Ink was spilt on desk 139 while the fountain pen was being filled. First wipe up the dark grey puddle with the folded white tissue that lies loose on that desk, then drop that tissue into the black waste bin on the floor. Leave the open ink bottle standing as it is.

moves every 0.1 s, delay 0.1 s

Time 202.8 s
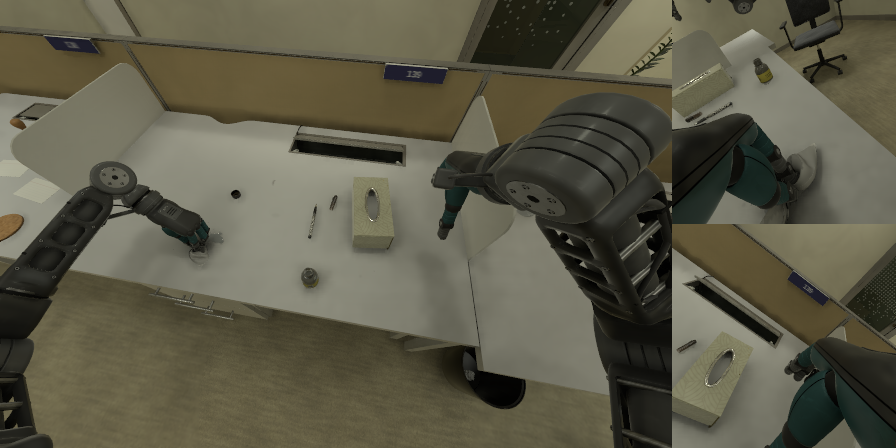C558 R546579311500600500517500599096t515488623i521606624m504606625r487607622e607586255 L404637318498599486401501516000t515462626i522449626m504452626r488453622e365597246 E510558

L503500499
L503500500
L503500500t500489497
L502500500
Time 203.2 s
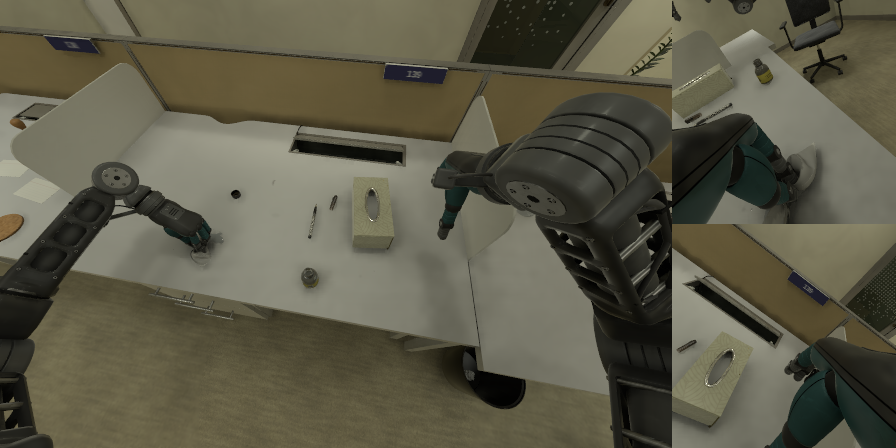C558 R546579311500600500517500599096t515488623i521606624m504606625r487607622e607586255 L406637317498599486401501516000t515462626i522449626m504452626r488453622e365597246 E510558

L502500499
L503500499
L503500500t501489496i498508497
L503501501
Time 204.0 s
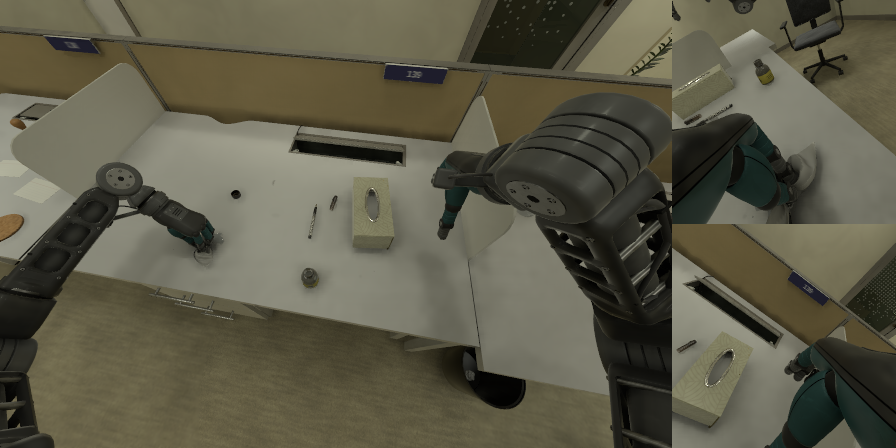C558 R546579311500600500517500599096t515488623i521606624m504606625r487607622e607586255 L408637317498599486401501516000t515463625i521449626m504452625r488453622e365598246 E510558

L504501499i499507498
L503501499
L502500500
L503500500
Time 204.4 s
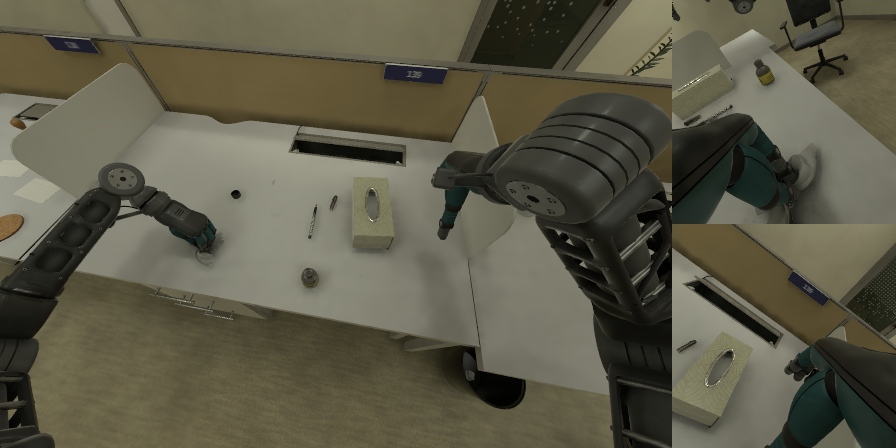C558 R546579311500600500517500599096t515488623i521606624m504606625r487607622e607586255 L409637317498599486401500516000t515463625i521449626m504452625r488453622e366598246 E510558

L503500500
L503500500
L502500500
L503500500
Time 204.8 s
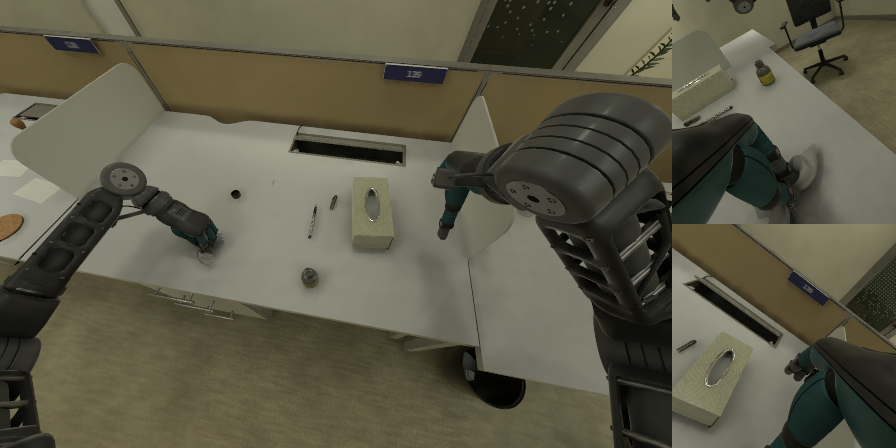C558 R546579311500600500517500599096t515488623i521606624m504606625r487607622e607586255 L410637317498599486401501516000t515463625i521449626m504452626r488453622e366598246 E510558

L503500501
L503500501
L503500500t501489497
L503500500
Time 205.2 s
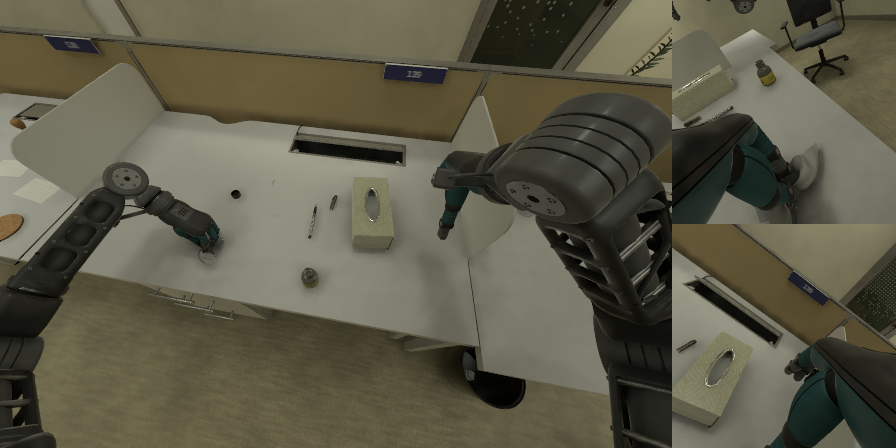C558 R546579311500600500517500599096t515488623i521606624m504606625r487607622e607586255 L411637317498599486401501516000t515463625i521449626m504452626r488453622e366599247 E510558

L503500500i499508497
L503500500
L503500500
L503500500
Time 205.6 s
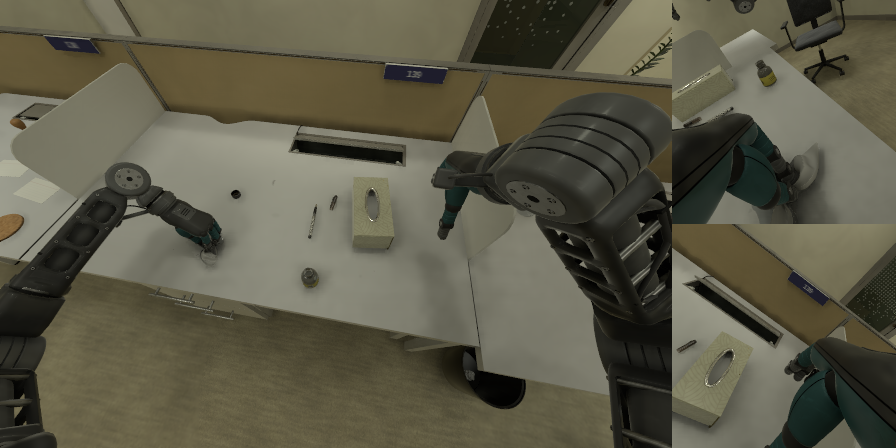C558 R546579311500600500517500599096t515488623i521606624m504606625r487607622e607586255 L412637317498599486401501516000t515462625i521449626m504452626r488453622e367599247 E510558

hold
L502500500
L503500501
L503500501t501488496
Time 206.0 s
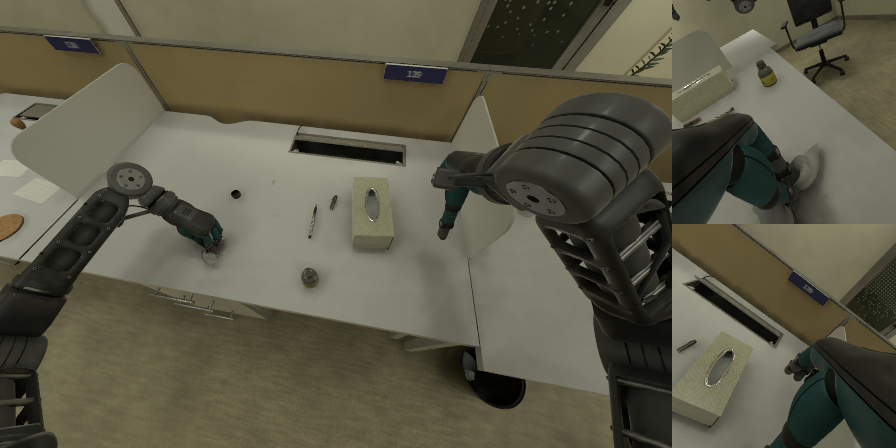C558 R546579311500600500517500599096t515488623i521606624m504606625r487607622e607586255 L413637318498599486401501516000t515462625i521449626m504452626r488453622e367600247 E510558

L503500500
L503500500
L503500500
L503500500
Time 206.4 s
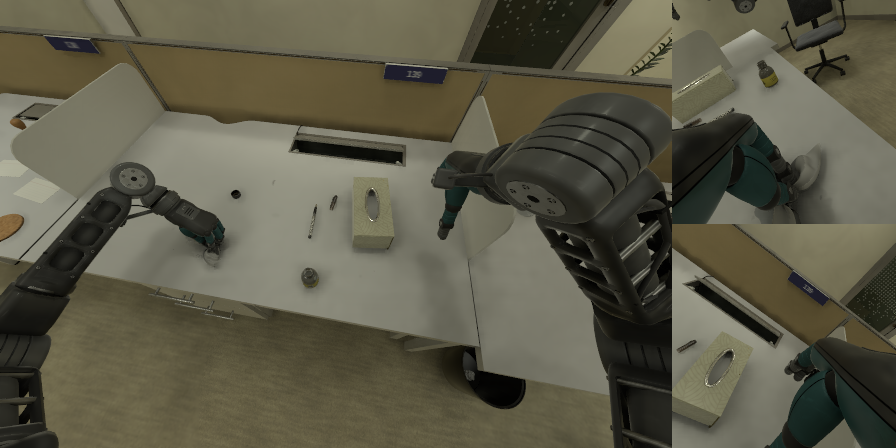C558 R546579311500600500517500599096t515488623i521606624m504606625r487607622e607586255 L415637318498599486401501516000t515462625i521449626m504452626r488453622e367600248 E510558

L503500500t501487496i499509497
L503500500m500504498
L502500500
L502500500t501486496
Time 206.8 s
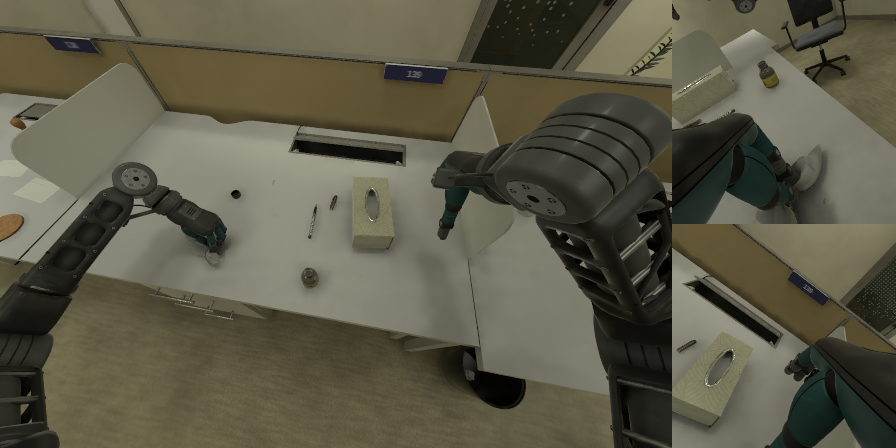C558 R546579311500600500517500599096t515488623i521606624m504606625r487607622e607586255 L416637318498599486401501516000t515463625i521450626m504452625r488453622e368600248 E510558

hold
hold
Lt501485495
hold
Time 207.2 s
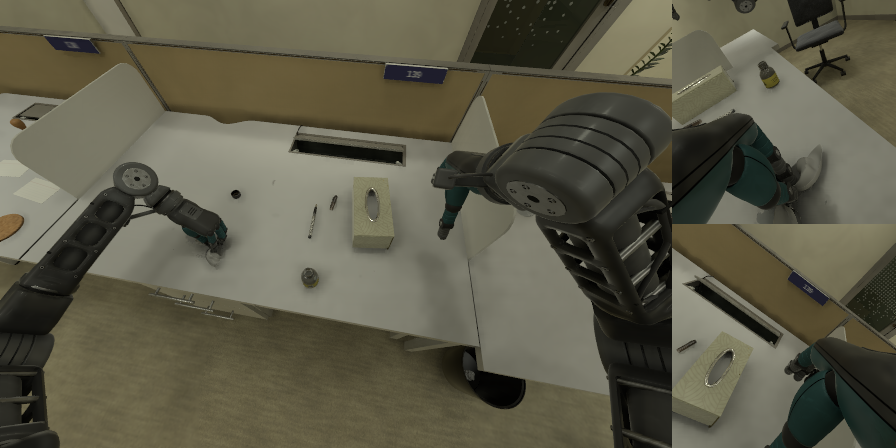C558 R546579311500600500517500599096t515488623i521606624m504606625r487607622e607586255 L416637318498599486401501516000t515463626i521450626m504452625r488453622e368600248 E510558

Li499509496
L501500501
Lt501484495
L502500502
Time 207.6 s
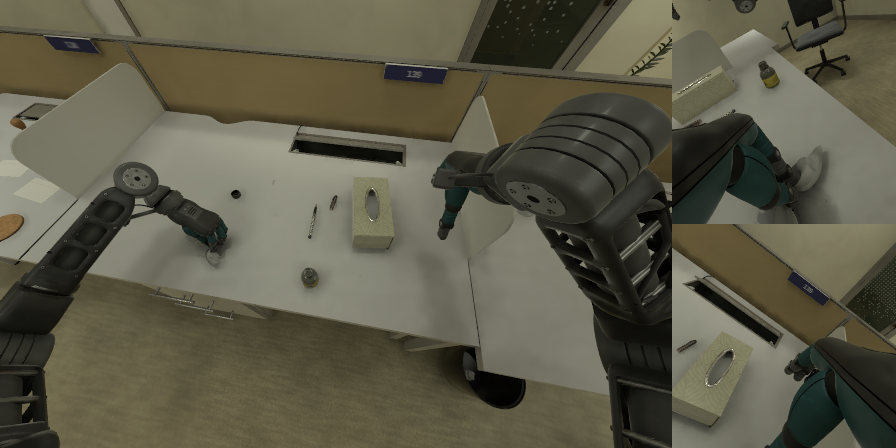C558 R546579311500600500517500599096t515488623i521606624m504606625r487607622e607586255 L416637318498599486401501516000t515463626i522451625m504452625r488453622e368601248 E510558

L502500502
L502500502i498509496
L502500502t501483494m501504498
L502500502
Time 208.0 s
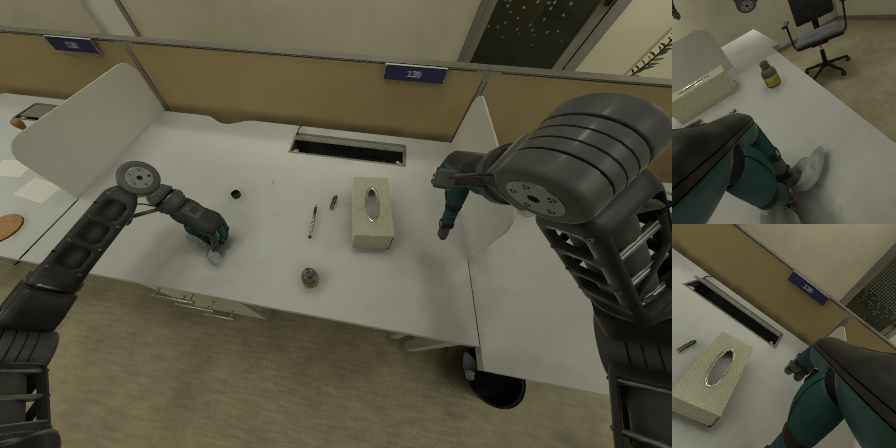C558 R546579311500600500517500599096t515488623i521606624m504606625r487607622e607586255 L417637319498599486401501516000t514463626i521450625m504452625r488453622e369601249 E510558

L502500502
L502500502m500504498
L502500502
L502500502
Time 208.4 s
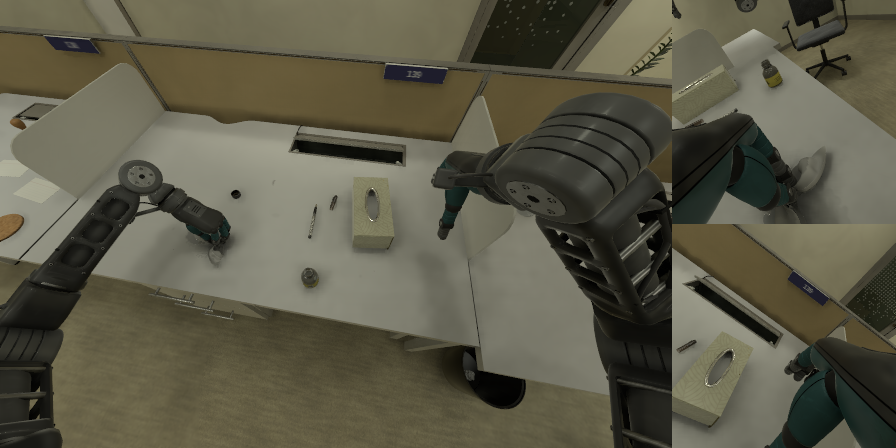C558 R546579311500600500517500599096t515488623i521606624m504606625r487607622e607586255 L418637320498599486401501516000t514464625i520451625m504452625r488453622e370602250 E510558

L502500502
L502501502
L502501502
hold
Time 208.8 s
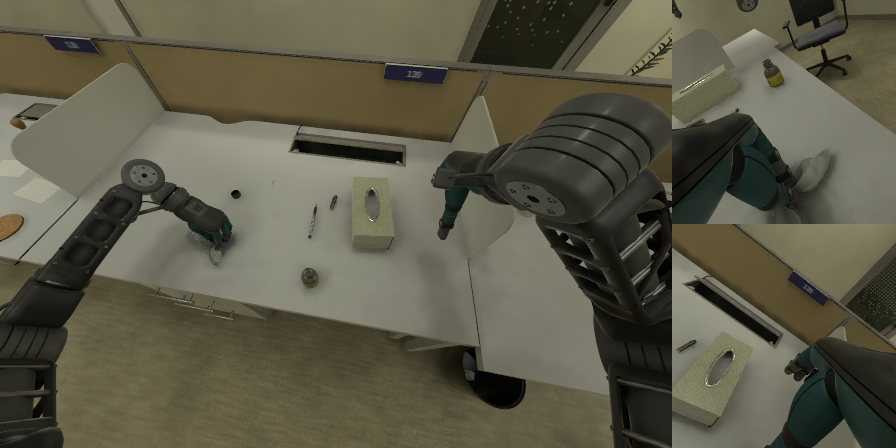C558 R546579311500600500517500599096t515488623i521606624m504606625r487607622e607586255 L419637321498599486401501516000t514464625i520451625m504452625r488453622e370602251 E510558

L502500501
L502500501
L502501502
L502501501
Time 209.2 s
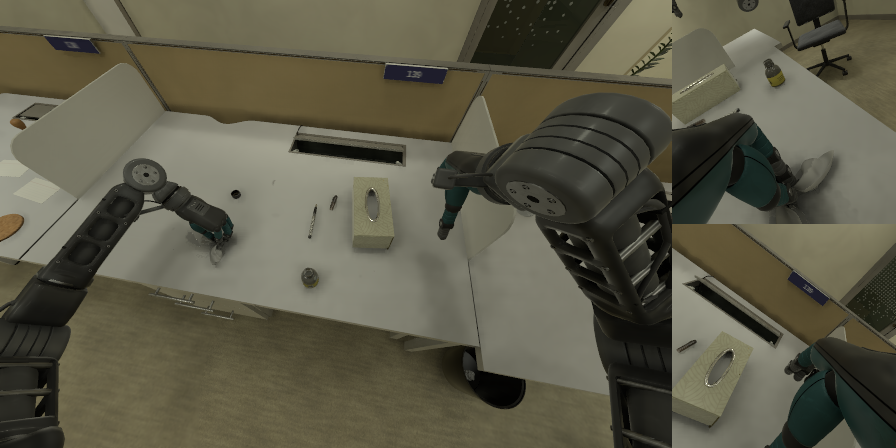C558 R546579311500600500517500599096t515488623i521606624m504606625r487607622e607586255 L420637321498599486401501516000t514464625i520451625m504453625r488453622e371603252 E510558

L503501501
L504501500
L504501500t502484495
L503501501t502482494
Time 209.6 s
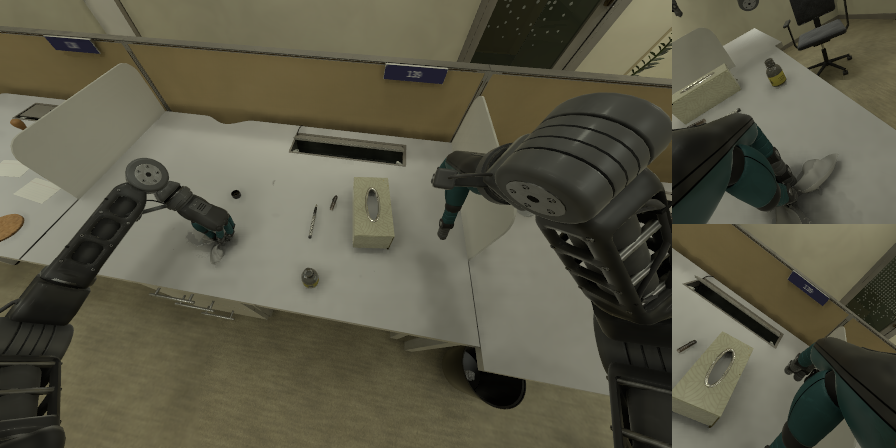C558 R546579311500600500517500599096t515488623i521606624m504606625r487607622e608586255 L421637321498599487401500516000t514464625i520451625m504453625r488453622e371603252 E510558

L503501501t502483495
L503501501t502482494
L503501500
L503501500
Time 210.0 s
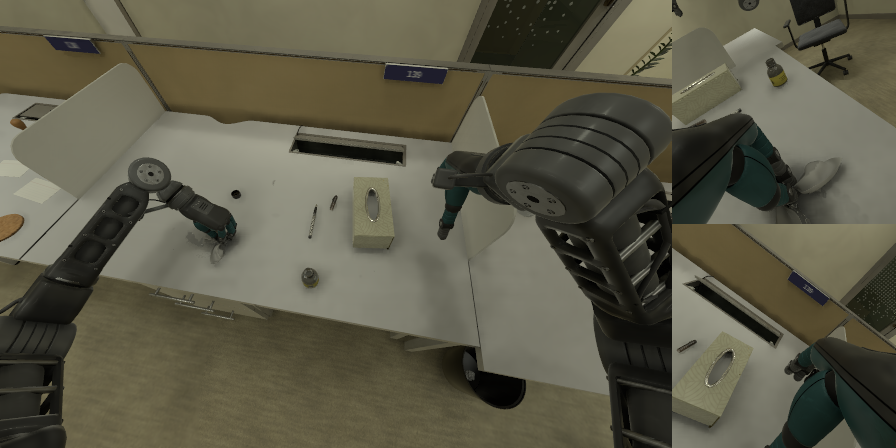C558 R546579311500600500517500599096t515488623i521606624m504606625r487607622e608586255 L422637322498599487401500516000t514464626i520451625m504453625r488453622e372603253 E510558

L503501500
L503501501
L503501501
L503500500
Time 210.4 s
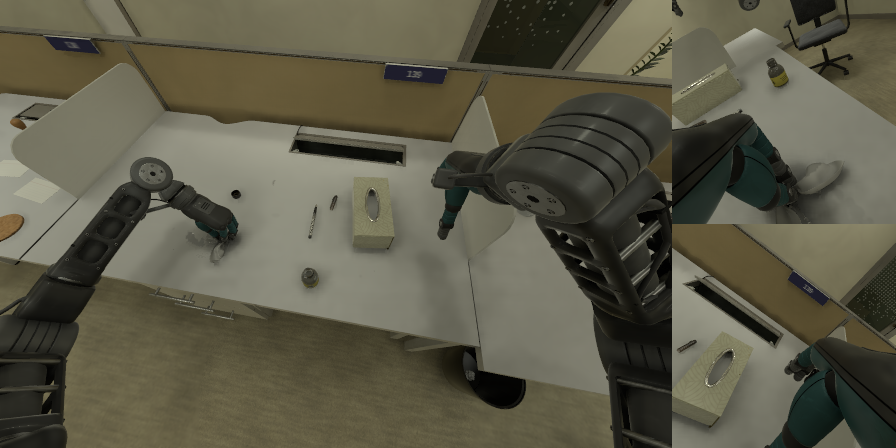C558 R546579311500600500517500599096t515488623i521606624m504606625r487607622e607586255 L423637322498599487401500516000t514464626i520451625m504453625r488453622e373604253 E510558

L503500500
Lt502484495i500508497
L502500500
L502500500t502488497i500506498m500502499
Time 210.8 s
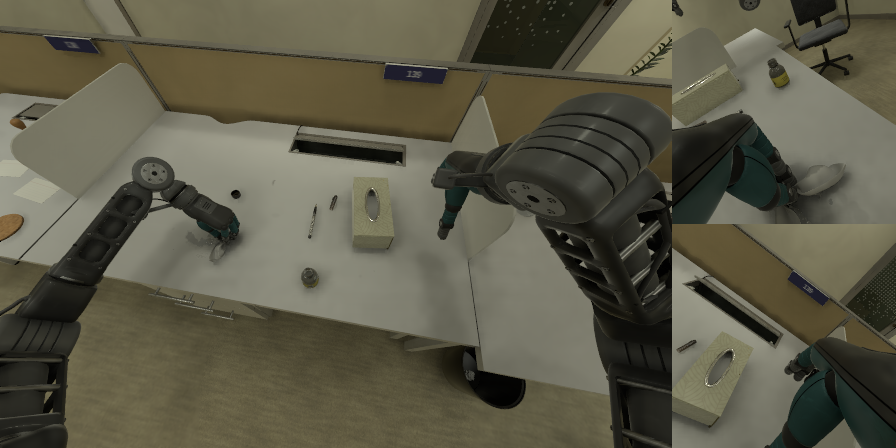C558 R546579311500600500517500599096t515488623i521606624m504606625r487607622e607586255 L424637322498599486401501516000t514464626i521451625m504453625r488453622e373604254 E510558

L503501499t501489497
L503501499
L503501499
L503501499i499506498
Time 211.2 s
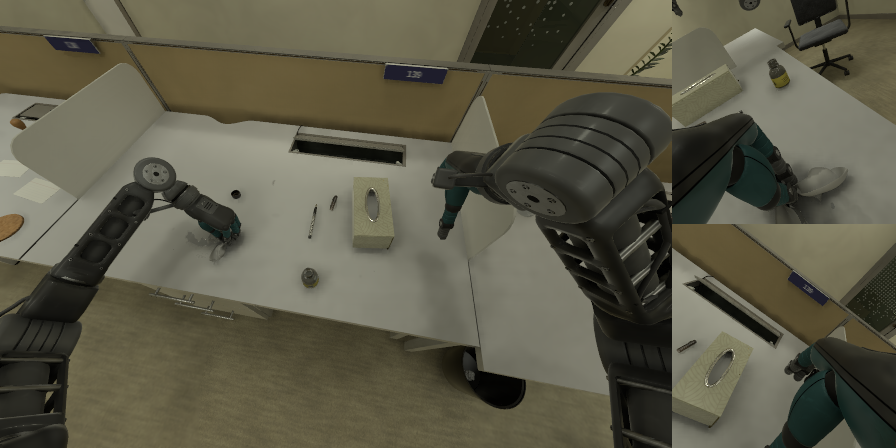C558 R546579311500600500517500599096t515488623i521606624m504606625r487607622e607586255 L425637322498599487401500516000t515464626i521450625m504453625r488453622e373604254 E510558

L503501498t501488496
L503501498t501487496i499507497
L503501498t501486496i499508497m501503499
L503501498t501487496i499507497
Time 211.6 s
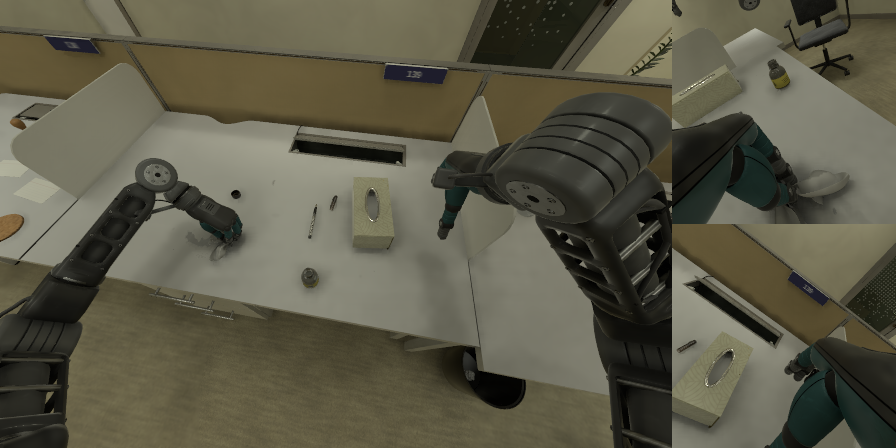C558 R546579311500600500517500599096t515488623i521606624m504606625r487607622e607586255 L426637321498599487401500516000t514463625i521450626m504453625r488453622e373604254 E510558

L502500498t501486496i499508497
L502501498t501485495i499509496
L502501499t501486496i499508497
L502501499t501487496
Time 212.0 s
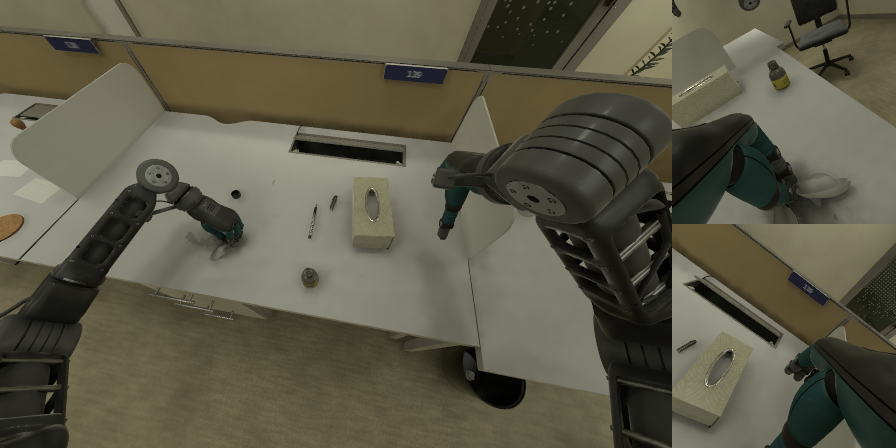C558 R546579311500600500517500599096t515488623i521606624m504606625r487607622e607586255 L427637321498599487401500516000t515463625i522450626m504452625r488453622e373605253 E510558

Lt501486496
Lt501485495i499509496
Lt502483495i499510496m500504498
hold
